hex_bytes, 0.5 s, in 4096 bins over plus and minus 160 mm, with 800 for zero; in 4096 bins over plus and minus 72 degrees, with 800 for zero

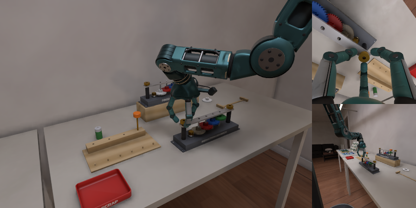R 91 352 654, 0 100 0, -79 0 -61, 37, tips 0 -27 153, 23 13 152, -24 14 152. Base. Camera 1257, -1 40 92, 100 3 0

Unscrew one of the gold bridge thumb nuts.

800800800800800800EE380088D7FF7A87D08038507D7804800800800
